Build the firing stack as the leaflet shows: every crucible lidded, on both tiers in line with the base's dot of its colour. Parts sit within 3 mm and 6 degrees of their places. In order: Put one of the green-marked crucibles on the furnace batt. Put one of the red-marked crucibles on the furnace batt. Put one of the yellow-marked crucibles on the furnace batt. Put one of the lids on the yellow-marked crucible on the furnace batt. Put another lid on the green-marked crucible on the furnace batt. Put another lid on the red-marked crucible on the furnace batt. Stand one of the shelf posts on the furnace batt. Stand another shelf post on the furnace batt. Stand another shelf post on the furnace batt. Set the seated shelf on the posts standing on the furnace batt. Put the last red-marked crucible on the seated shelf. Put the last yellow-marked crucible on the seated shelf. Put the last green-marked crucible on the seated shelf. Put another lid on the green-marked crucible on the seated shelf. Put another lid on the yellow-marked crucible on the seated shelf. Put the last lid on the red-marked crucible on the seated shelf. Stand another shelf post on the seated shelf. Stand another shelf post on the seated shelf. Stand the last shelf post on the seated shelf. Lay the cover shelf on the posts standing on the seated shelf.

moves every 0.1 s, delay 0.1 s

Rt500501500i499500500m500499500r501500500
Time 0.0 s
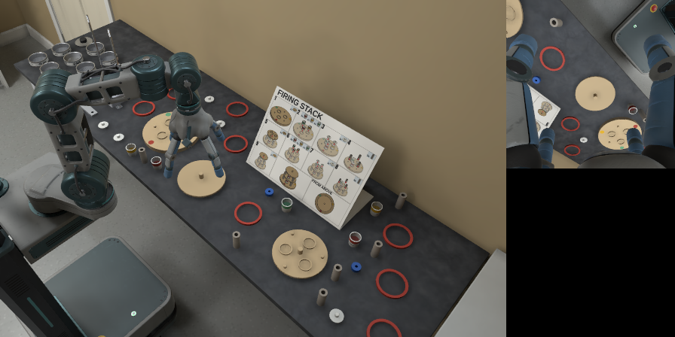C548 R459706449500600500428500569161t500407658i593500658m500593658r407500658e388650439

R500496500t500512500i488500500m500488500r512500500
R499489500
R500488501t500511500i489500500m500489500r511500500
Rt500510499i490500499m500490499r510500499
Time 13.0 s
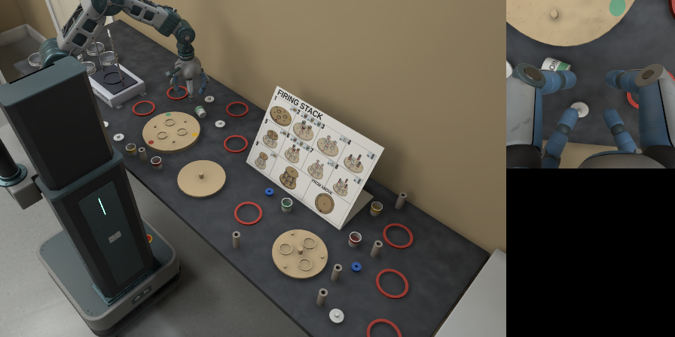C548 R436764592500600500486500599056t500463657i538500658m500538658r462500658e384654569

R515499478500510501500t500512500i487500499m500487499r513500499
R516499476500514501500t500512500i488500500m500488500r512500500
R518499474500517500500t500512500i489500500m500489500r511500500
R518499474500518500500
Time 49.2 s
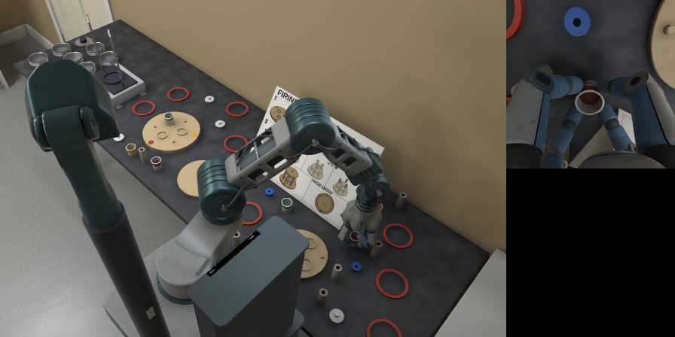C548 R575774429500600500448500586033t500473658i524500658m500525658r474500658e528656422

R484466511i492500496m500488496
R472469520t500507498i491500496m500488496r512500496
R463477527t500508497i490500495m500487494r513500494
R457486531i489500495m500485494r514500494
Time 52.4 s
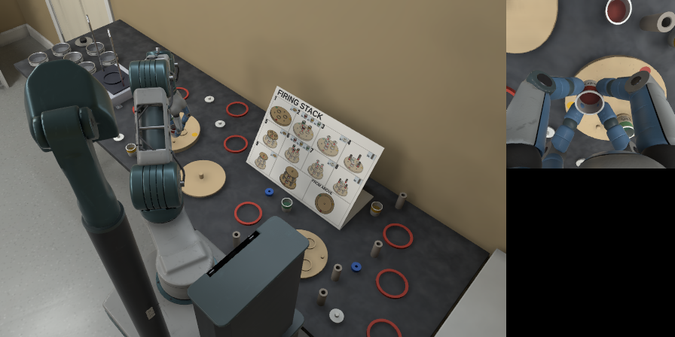C548 R425758533500600499448501586029t500476657i523500657m500523658r476500658e434660469

R458507528i491501496m502484492
R471511520i491501496m502484492
R485513512i491501496m502484492
R496509506i491501496m502484492
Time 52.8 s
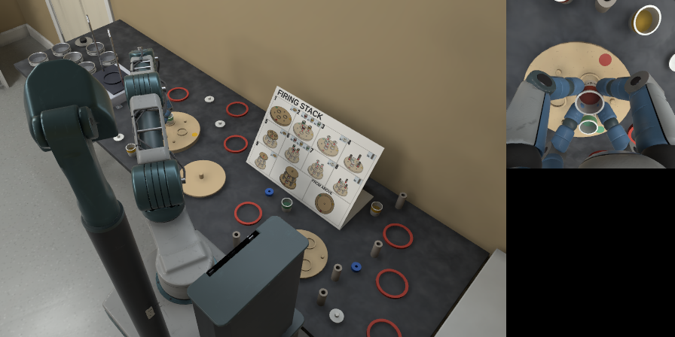C548 R410761543501600499448501586029t500476657i523500657m500523658r476500658e426675476

R499503502i491501496m502484492
Ri491501496m502484492
Rm502484493r516501493
R501501501m502484493r516501493
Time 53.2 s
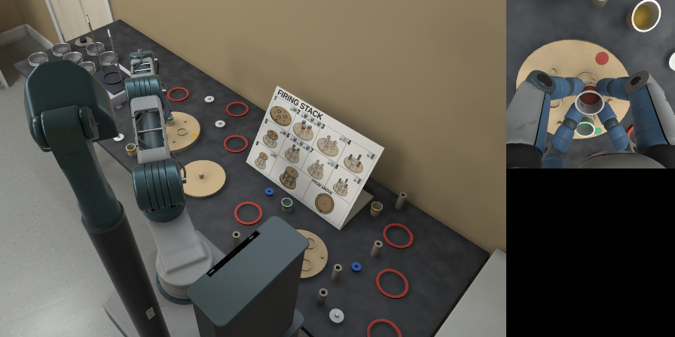C548 R409763544500600500448500586029t500476657i523500657m500523658r476500658e425678477

R504505503t500508497m502484493r516501493
R507511504500501500500i491501496m502484492r516501492
R506516503i491501496m502484492r516501492
R503518501i491501496m502484492r516501492
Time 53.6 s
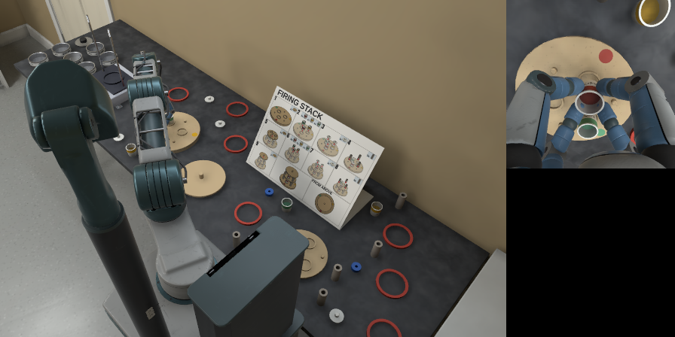C548 R411767545500600500449500586029t500475658i523500657m500523658r476500658e426680478

R501514500i490501496m502484493r515501493
R500510500i490501496m503484493r515501493
R500505500i490501496m503484493r515501493
Ri490501496m503484493r515501493
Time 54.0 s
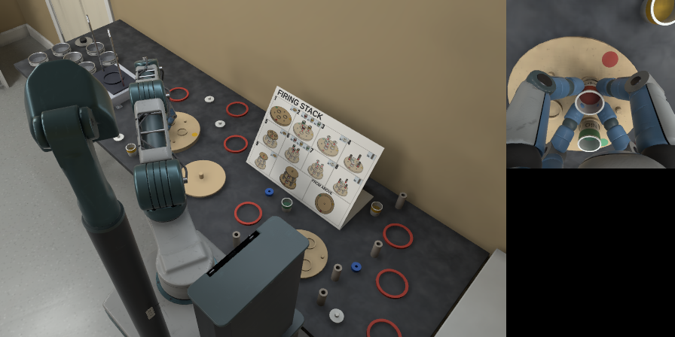C548 R411772545500600500449500586029t500475658i523500657m500523658r476500658e427683479

Ri490501496m503484493r515501493
Ri490501496m503484493r515501493
Rt500506498i493500497m502488495r512501495
Rt500502499i497500499m501496498r504500498
Rt500499500i501500500m500501500r499500500
Rt500497500i503500500m500503500r497500500
Rt500495500i505500500m500505500r495500500
Rt500486500i515500500m500515499r486500499
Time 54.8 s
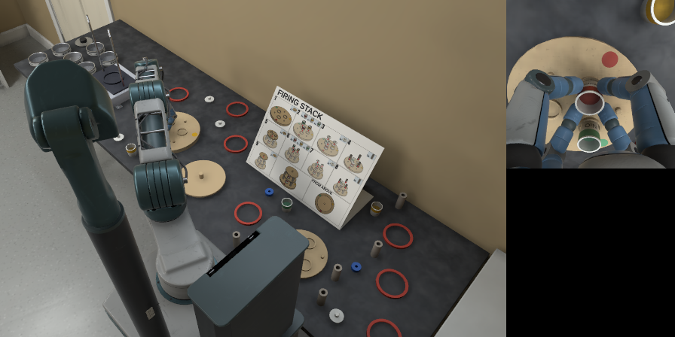C548 R411772545500600500449500586033t500473658i525500657m500526658r474500658e427684479

Rt500489500i512500500m500513499r488500499
Rt500493500m500509500r492500500
Ri503500500
R500500500
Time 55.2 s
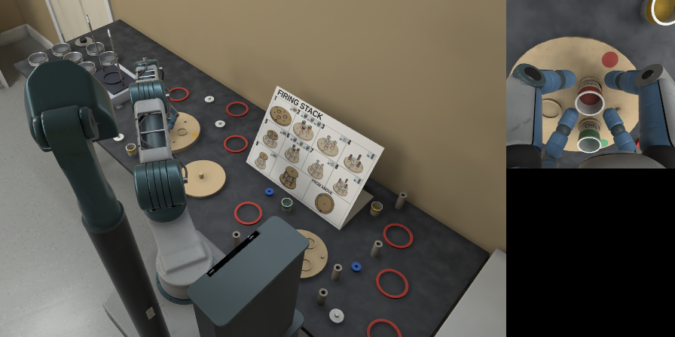C548 R411772545500600500449500586057t500462658i537500657m500538658r462500658e427684479

R500498500m500499500
R500491500
R500480499
R503467496
R508458492
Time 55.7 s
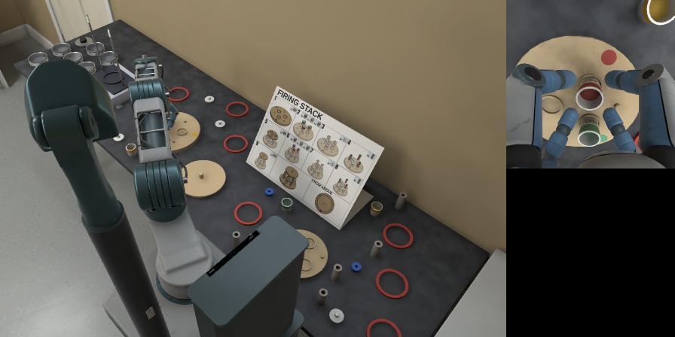C548 R411768546500600500449500586057t500462658i537500657m500538658r462500658e427681478

R519456484
R530461476
R537469470500499500500
R540477467
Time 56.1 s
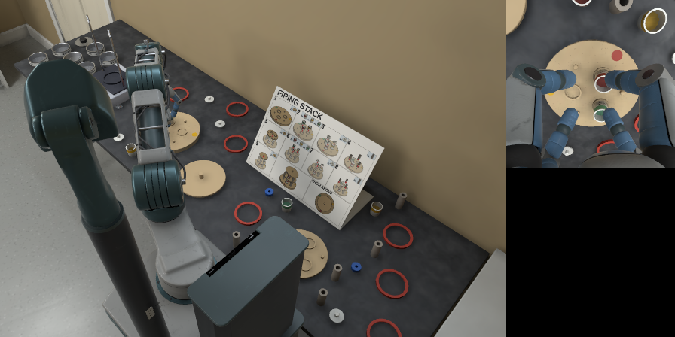C548 R419751539500600501449499586057t500462658i537500657m500538658r462500658e430664471

R541483466500499499500
R543486467500498499500e514473471
R546487468500498499500
R547488469500498499500
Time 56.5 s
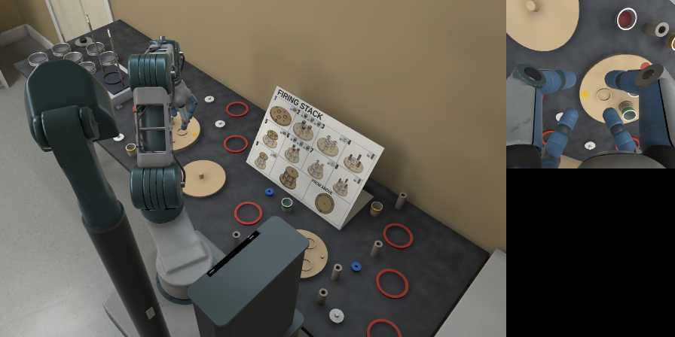C548 R434744527500600502448498585057t500462658i537500657m500538658r462500658e438649458

R549488470500498499500
R548487470500497500500
R547486469501497500500
R548486468501498499500
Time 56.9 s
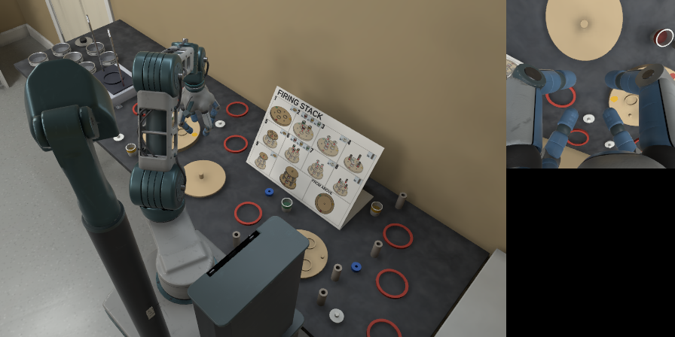C548 R456738513500600504444497583057t500462658i537500657m500538658r462500658e445640446

R549487468500498499500
R549488469500498500500
R549487470501498500500
R548486472501498500500
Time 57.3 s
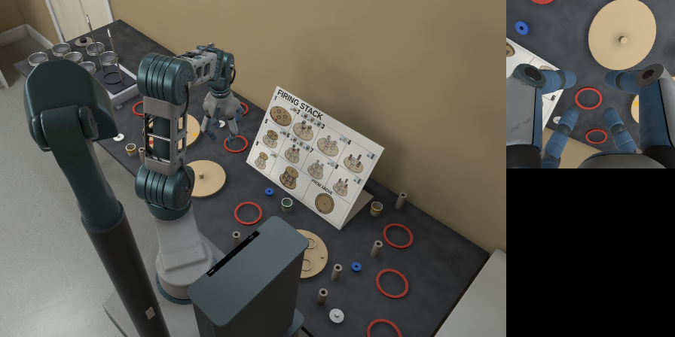C548 R477732499500600506441495581057t500462658i537500657m500538658r462500658e452636435

R548486473500497499500
R550487474500497499500
R551487473501498500500
R551487473501498500500
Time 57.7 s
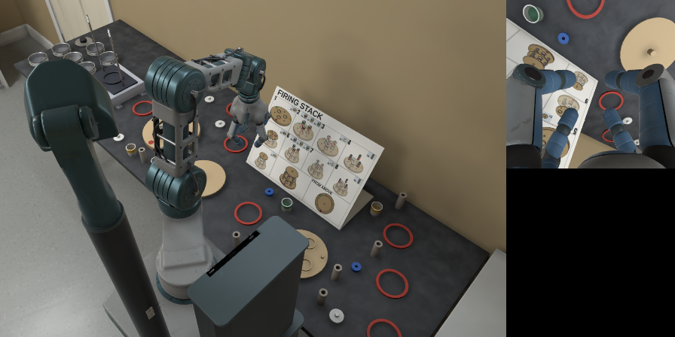C548 R498726488501600508438494578057t500462658i537500657m500538658r462500658e458634428

R551487474501498499500
R550488476501498499500
R551488478501498500500
R553488479501498500500
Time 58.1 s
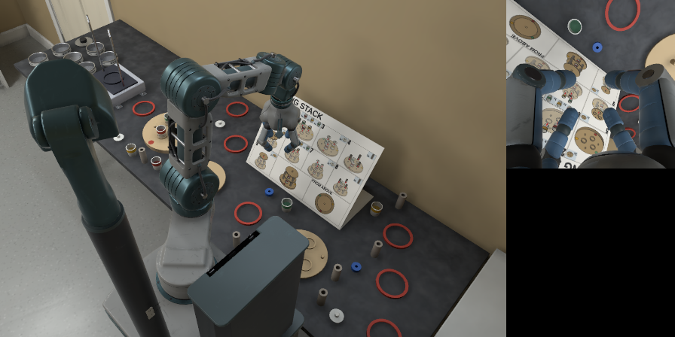C548 R519721477501599510435493576057t500462658i537500657m500538658r462500658e467634426

R553489480502498500500
R551490479502498500500
R552492478501497499500
R554495479501497499500
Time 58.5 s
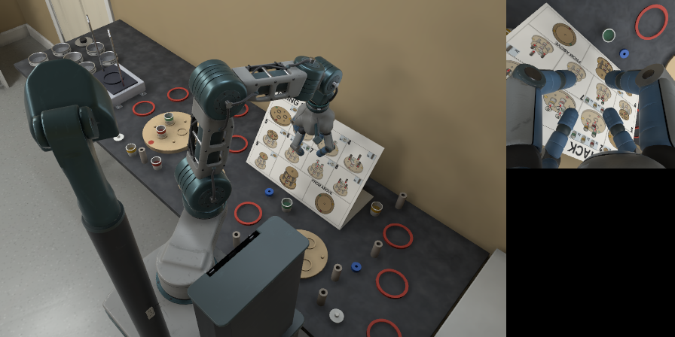C548 R541716468500599512433491574057t500462658i537500657m500538658r462500658e481635425

R556497480502498500500
R557498480502498500500
R555502479
R551508479501499499500
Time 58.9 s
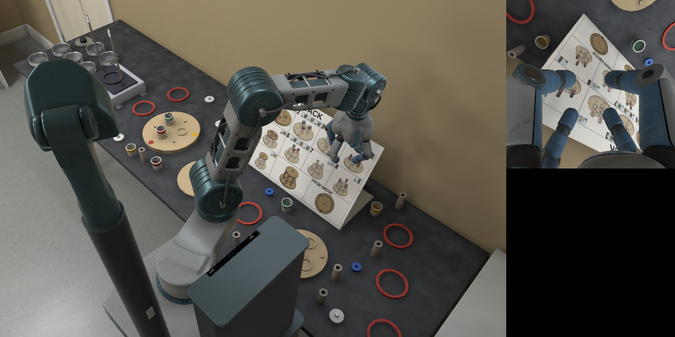C548 R565714459499599514430490571057t500462658i537500657m500538658r462500658e501638423

R546517480
R541525482501499499500
R534536486
R527542491
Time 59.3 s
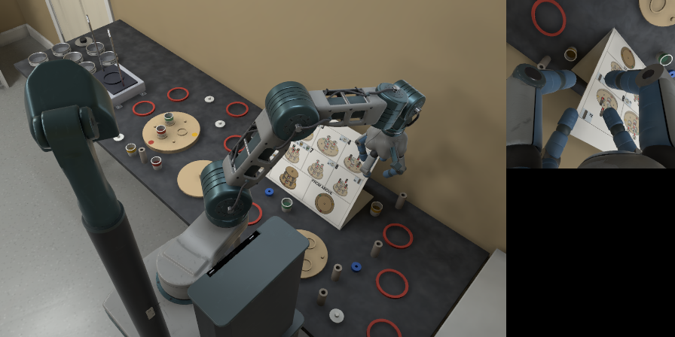C548 R585721451499599514429489569057t500462658i537500657m500538658r462500658e519645420

R515538495
R506528498
R500515500
hold
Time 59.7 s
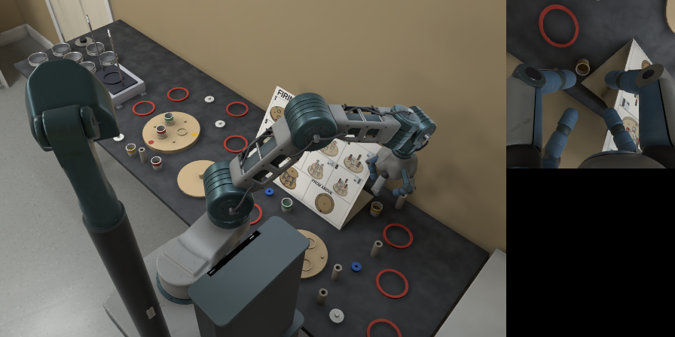C548 R593736448499599515428489569057t500462658i537500657m500537658r462500658e527652420

hold
hold
hold
R499500500
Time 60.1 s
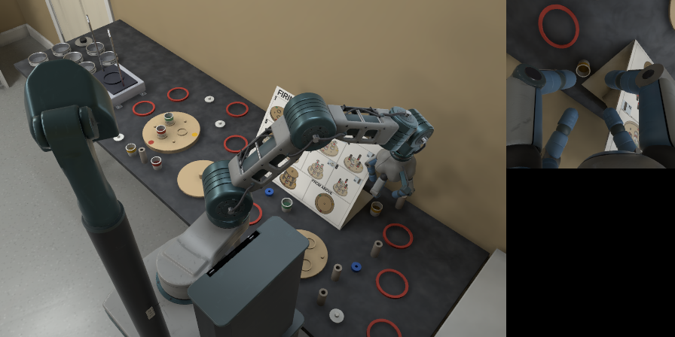C548 R593737448500599515429490569057t500462658i537500657m500537658r462500658e527652420

R499499500
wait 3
R500500499
hold
hold
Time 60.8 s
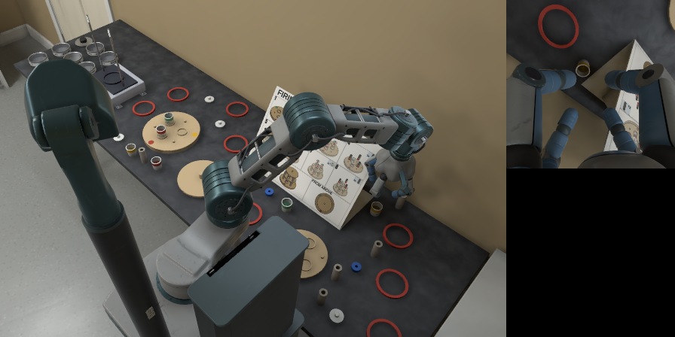C548 R593737448500599515429490569057t500462658i537500657m500537658r462500658e527651420

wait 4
R501500500
R501501500501501501500
hold
R500500499500500500500
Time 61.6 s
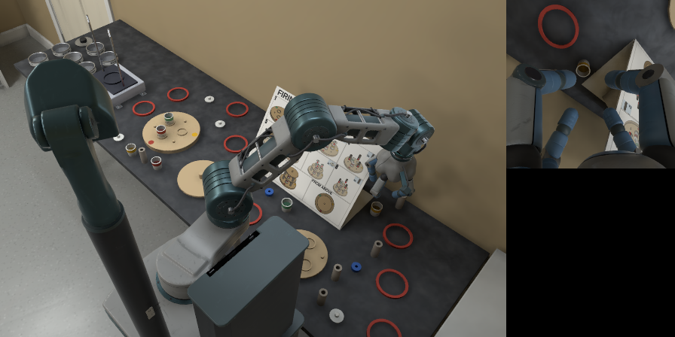C548 R593737448500599515429489570057t500462658i537500657m500537658r462500658e527652420

hold
hold
R507503496
R514507493500499501500
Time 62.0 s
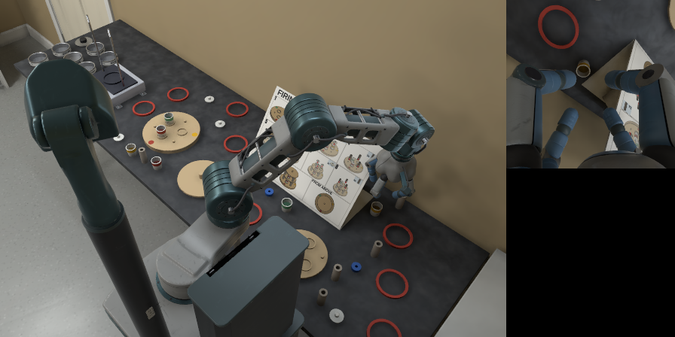C548 R593737447500599515429489570057t500462658i537500657m500537658r462500658e527652420

R520516494500497503500
R521524498500495505500
R517532506500493506500
R512537513501493506500
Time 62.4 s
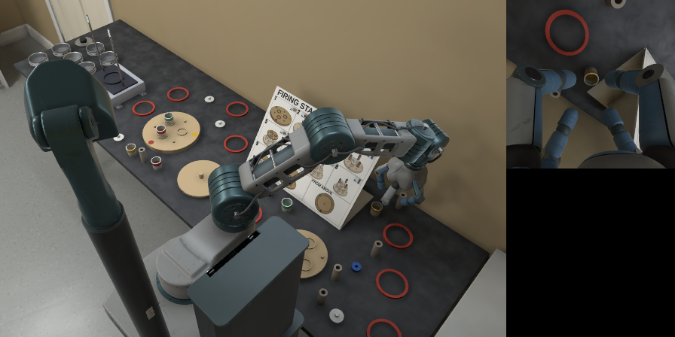C548 R601745446493599514426485566057t500462658i537500657m500537658r462500658e538660417

R503539519501494505500
R497537520501496503500
R493528518
R493519514
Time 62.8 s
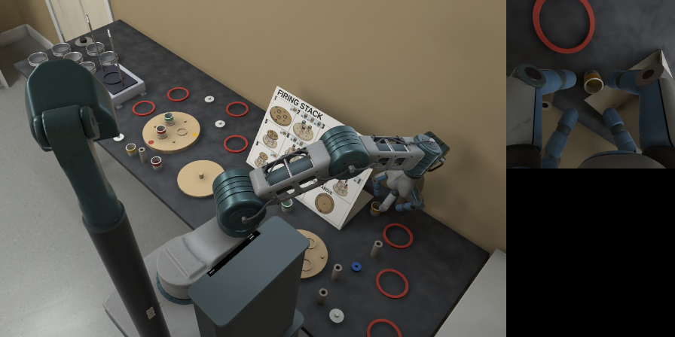C548 R602761453485598514422480560057t500462658i537500657m500537658r462500658e548674419

R496509507500500500500
hold
R500500500
hold
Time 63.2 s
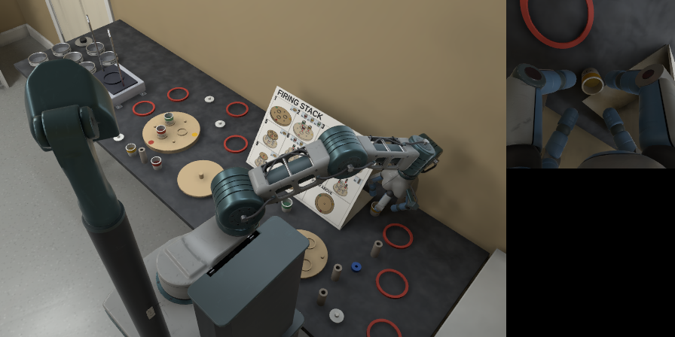C548 R600764456485598514422480560057t500462658i537500657m500537658r462500658e548676422

hold
hold
R497506502
R493513505
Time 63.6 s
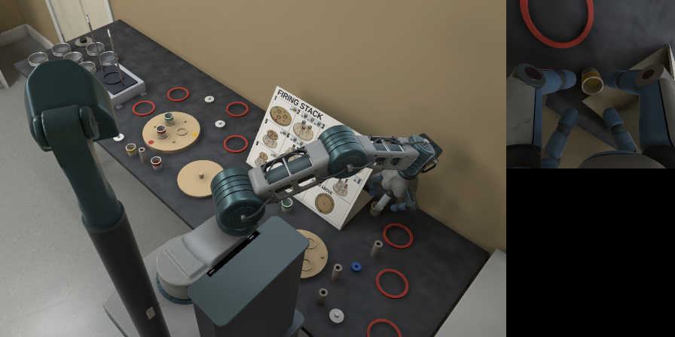C548 R600764456485598514422480560057t500462658i537500657m500537658r462500658e548676422

R493521505
R496526503
R499524501
R500517501
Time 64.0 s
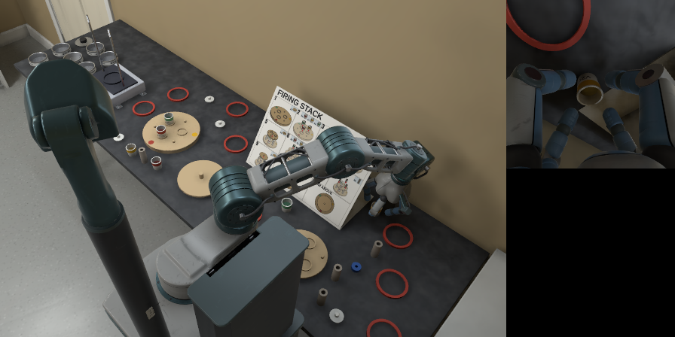C548 R598774458485598514422479560057t500462658i537500657m500537658r462500658e548679424

R500508500
hold
hold
hold
Rt500506500i495500500m500494500r506500500
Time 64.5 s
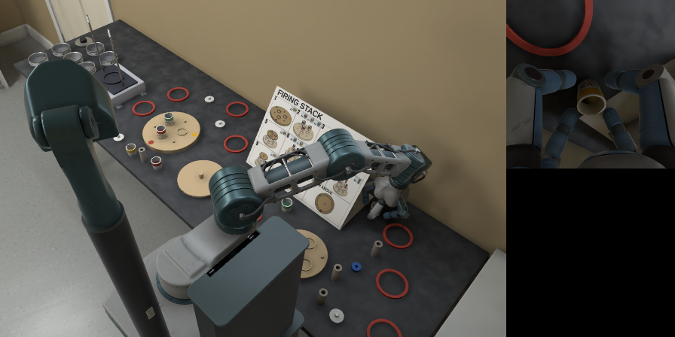C548 R598777458485598514422480560057t500462658i537500657m500537658r462500658e548681425

hold
Ri495500500m500494500r506500500
Rt500506500i495500500m500494500r506500500
Rt500506500i495500500m500494500r506500500
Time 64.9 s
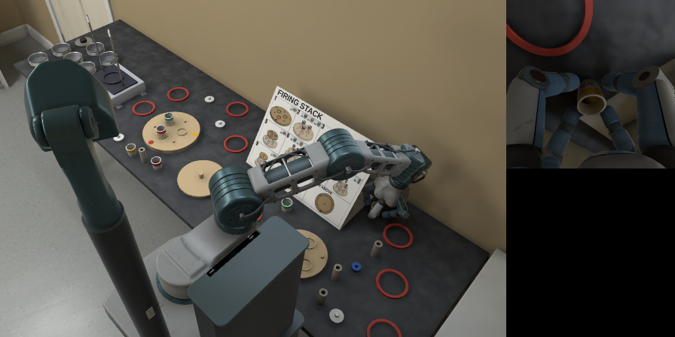C548 R598777458485598514422480560045t500468658i533500657m500532658r468500658e548681425

Rt500506500i495500500m500494500r506500500
Rt500506500i495500500m500494500r506500500
R500500500t500506500i495500500m500494500r506500500
Rt500503500i495500500m500497500r506500500
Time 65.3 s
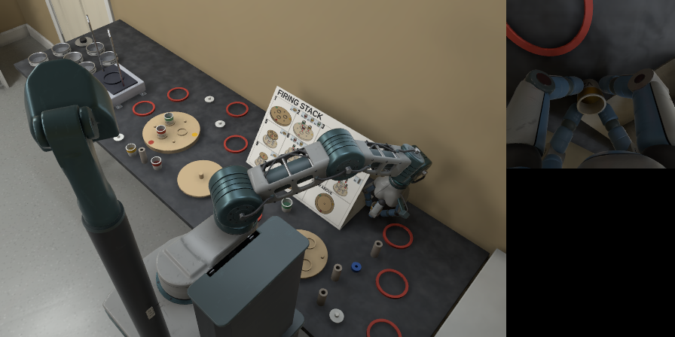C548 R598777458485598514422480560033t500474658i528500657m500526658r474500658e548681425

Rt500500499i495500500m500499499r501500499
R500496500t500504498i498500499m500495498r505500498
R500488500t500507497i494500497m500490496r509500496
R503475496t500510496i490500494m500486494r514500494
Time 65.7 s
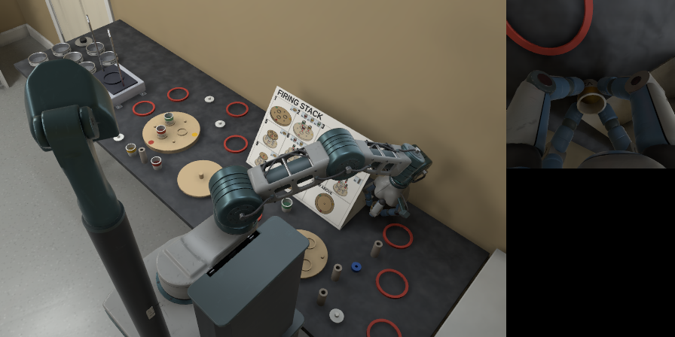C548 R598776458485598514422480560031t500476658i525500658m500525658r475500658e548681425

R508463491t500507497i491500496m500489495r511500495
R513456483t500507497m500488495r511500495
R516455477500499500500t500508497i490500496m500488495r512500495
R511460475i489500495m500486494r513500494
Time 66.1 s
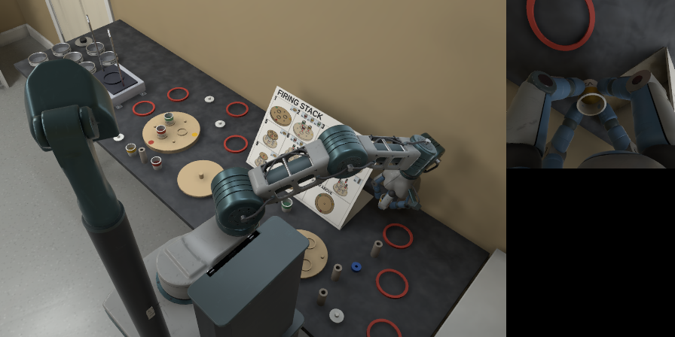C548 R602760453486598514422480560029t500477657i524500657m500524658r476500658e548675421

R501468476500499500500t500509497i488500495r514500494
R485477480500498500500
R468486484500497500500
R456494486499497500500
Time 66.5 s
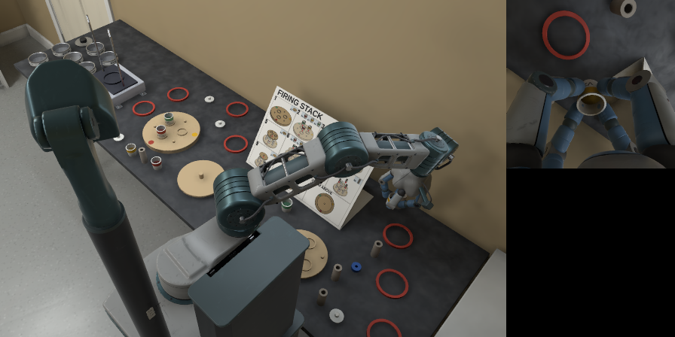C548 R600748444486598514421481558028t500477658i524500657m500524658r476500658e546667415

R448500487498496500500
R445504488498496499500
R445507490498496499500
R446508492498496500500
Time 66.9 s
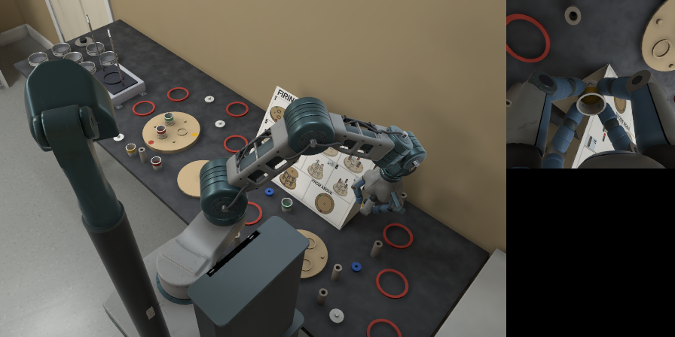C548 R579748438487598513418482554028t500477658i524500657m500524658r476500658e527653418

R448508495498496500500
R449507500499496500500
R449506506499496500500
R450507513499496500500
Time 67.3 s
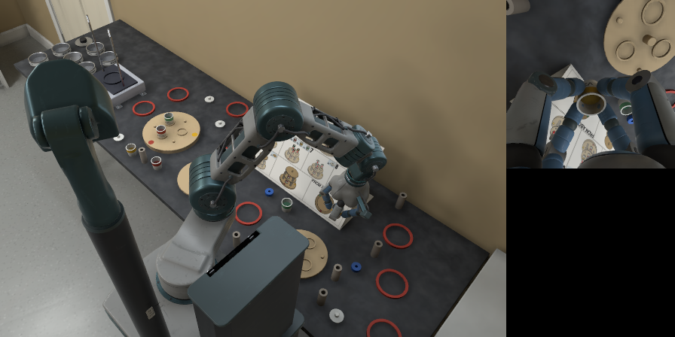C548 R557751437487599511415484549028t500477658i524500657m500524658r476500658e510645420

R451509520498496500500
R452509526498496500500
R452509531499496500500
R455507535500497499500
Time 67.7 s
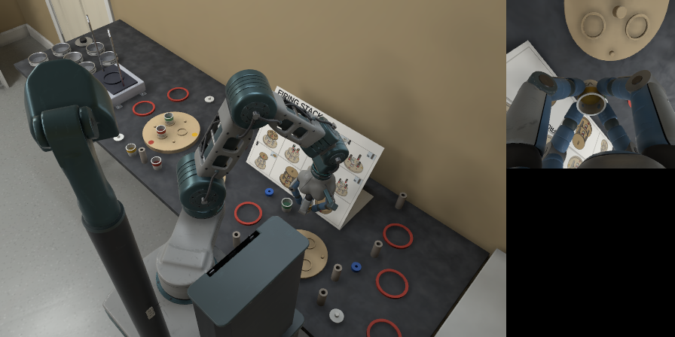C548 R538755444488599509412485545028t500477658i524500657m500524658r476500658e496641425

R459506537500497499500
R462508538
R465512538499498500500
R472515531
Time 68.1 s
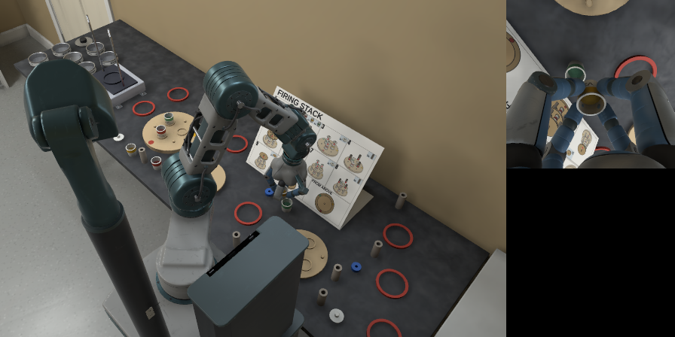C548 R518759462488599507410486541028t500477658i524500657m500524658r476500658e485640432

R482516519
R492513508
hold
hold
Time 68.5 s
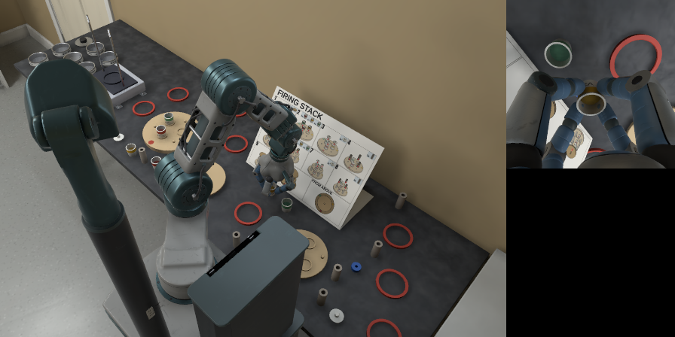C548 R512765469488599507410487541028t500477658i524500657m500524658r476500658e484643439

R500499499501500500500
hold
R500500500
B502500500
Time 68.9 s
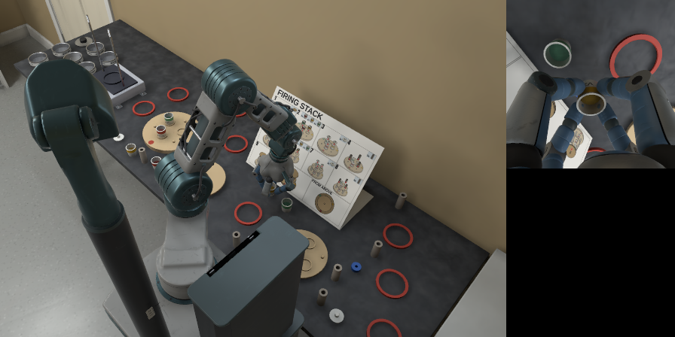C548 R512765469488599507410486541028t500477658i524500657m500524658r476500658e484643438

B508500500
B516500500
B525500500
B534500500
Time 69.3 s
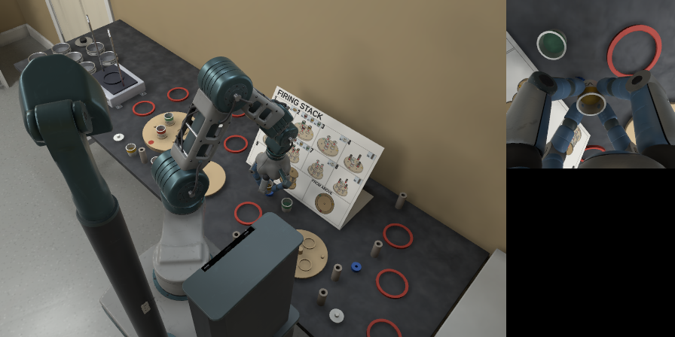C548 R508765472488599508410486541028t500477658i524500657m500524658r476500658e482643441

B541500499
Rt500509496m499487495 B548500499
B554500499
B559500499
